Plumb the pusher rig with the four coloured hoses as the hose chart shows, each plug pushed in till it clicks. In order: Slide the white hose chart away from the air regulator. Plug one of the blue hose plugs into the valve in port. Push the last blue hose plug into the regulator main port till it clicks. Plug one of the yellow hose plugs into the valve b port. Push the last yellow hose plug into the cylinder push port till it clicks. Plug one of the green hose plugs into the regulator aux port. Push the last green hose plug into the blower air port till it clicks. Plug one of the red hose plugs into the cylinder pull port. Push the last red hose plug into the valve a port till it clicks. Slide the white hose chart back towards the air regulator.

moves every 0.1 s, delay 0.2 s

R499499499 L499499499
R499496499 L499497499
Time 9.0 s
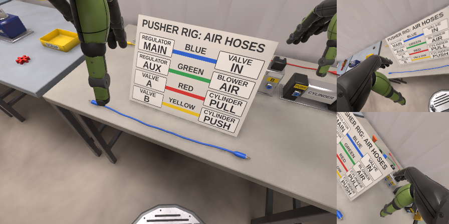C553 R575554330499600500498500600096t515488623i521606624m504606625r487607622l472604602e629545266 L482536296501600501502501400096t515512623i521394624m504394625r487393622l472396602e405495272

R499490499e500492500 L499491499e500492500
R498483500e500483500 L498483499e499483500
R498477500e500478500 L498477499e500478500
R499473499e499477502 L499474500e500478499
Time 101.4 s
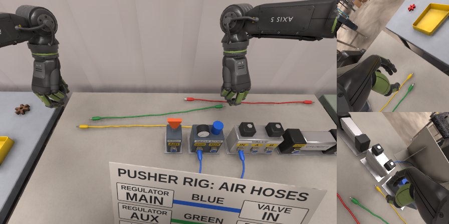C553 R550611346497598517520517404029t515524625i523569625m506569625r490540566l479539560e587531306 L413610344504598518520482596029t515475624i524431625m506431625r490460566l479461560e393538291

R500550501493512499500 L501550500493489502500
R500545500494510500500 L501544500494491501500
R501536499494509500500 L501535499495493500500
R501524499496506500500 L501523498496495500500
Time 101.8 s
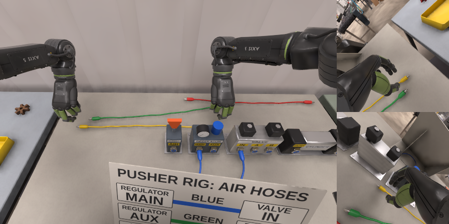C553 R550631347500600507505507400029t515524625i523569625m506569625r490540566l479539560e580548311 L412630344501600508506492600029t515475624i524431625m506431625r490460566l479461560e401552299

R500515499498503500500 L501514498498497500500
R500506498 L501506498
L500501499500499501500
R501499499
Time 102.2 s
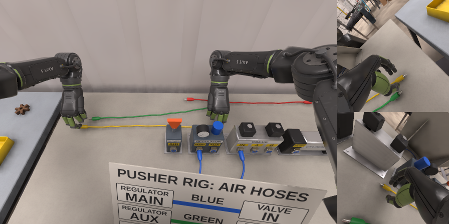C553 R550639346500600502499502400029t515524625i523569625m506569625r490540566l479539560e576555312 L412637344501600504501496600029t515475624i524431625m506431625r490460566l479461560e405558301

L501498499500500500500
hold
hold
hold
R501503496498501500500 L500503497
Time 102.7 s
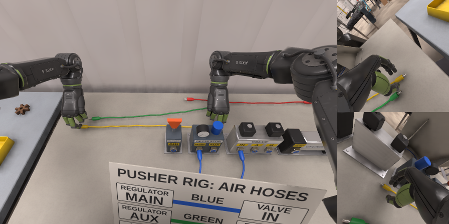C553 R550639347500600503499503400029t515524625i523569625m506569625r490540566l479539560e576555312 L412637344500600504500496600029t515475624i524431625m506431625r490460566l479461560e405558301

R502508494496501500500 L500508497
R502513492495500501500 L499513496
R502515492495500501500 L500514497
R502514493497501500500 L500513497
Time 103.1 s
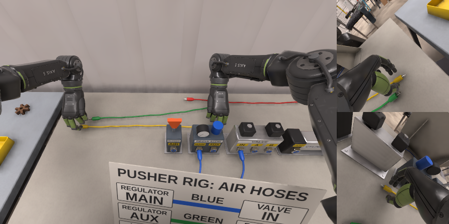C553 R551642345500600498498498400029t515524625i523569625m506569625r490540566l479539560e575559312 L412641343500600503500497600029t515475624i524431625m506431625r490460566l479461560e406560301

R501511496 L501510498
R501507498500500500500 L501506498
R501504499 L500503498
R501502499
